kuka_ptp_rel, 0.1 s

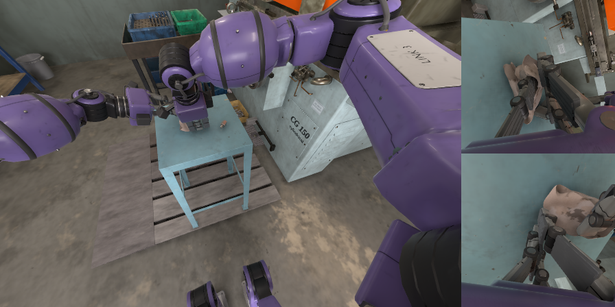R joints 120 57 -84 108 -106 82 -6, 628 -48 808, 28 -8 -96, 96 -5 28, 0. L joints 98 65 -73 84 -27 36 -4, 707 -2 837, 16 -90 -40, -14 -42 89, 12. Torso joints 286. Camera 209 -24 1201, 55 -19 -81, -33 -95 0

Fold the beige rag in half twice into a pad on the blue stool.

R: PTP_REL {A1 0.93, A2 0.23, A3 0.09, A4 0.54, A5 0.32, A6 0.73, A7 -1.82}
L: PTP_REL {A1 0.00, A2 0.06, A3 0.00, A4 0.11, A5 0.00, A6 -0.05, A7 0.01}
